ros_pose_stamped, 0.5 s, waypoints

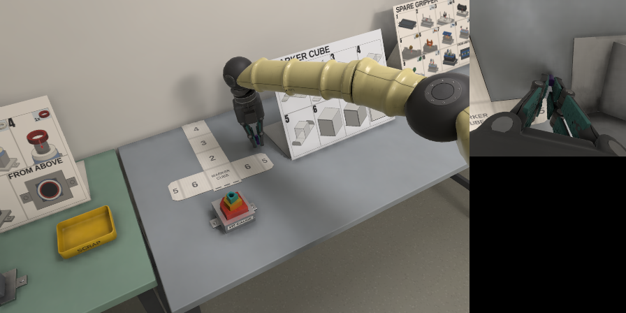R 994 -38 38, -5 -18 -98, -24 -95 19, 9. Camera 270 250 656, 72 -21 -66, -33 -94 -6
pose: {position: {x: 0.9936, y: -0.0384, z: 0.0379}, orientation: {x: 0.988, y: -0.122, z: -0.012, w: 0.095}}
gripper: {position: 0.0094}

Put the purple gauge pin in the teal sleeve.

pose: {position: {x: 0.9941, y: -0.0386, z: 0.0686}, orientation: {x: 0.988, y: -0.121, z: -0.012, w: 0.095}}
gripper: {position: 0.0000}
